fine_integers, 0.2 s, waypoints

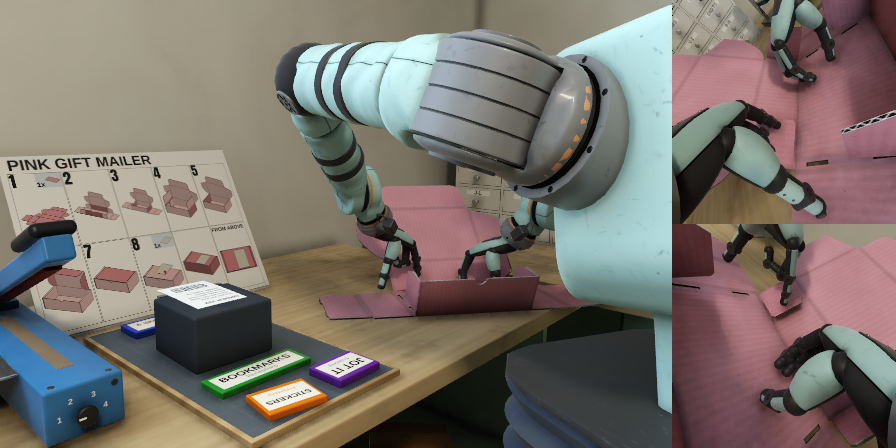R 541 -85 816, -3 18 -98, 92 40 4, 27, tips 13 20 104, 17 59 105, 4 58 105. L 595 46 836, 2 -4 -100, -38 93 -4, 62, tips 13 11 103, 13 -90 103, 5 -37 62. Base. Camera -318 511 1118, 92 -34 -17, -34 -94 1
54132,-8536,81558,-16492,-25204,-2012,2656,1303,1969,10397,1730,5922,10549,388,5848,10472,59525,4633,83613,-6007,30737,-624,6199,1312,1113,10306,1301,-9028,10302,486,-3663,6239,0,0,0

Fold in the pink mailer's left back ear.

54117,-8508,80697,-16487,-25194,-2060,2671,1340,1992,10439,1726,5929,10547,384,5917,10493,59631,4686,83431,-6034,30729,-620,6106,1318,1117,10340,1301,-8727,10402,567,-3687,6285,12,-2,1
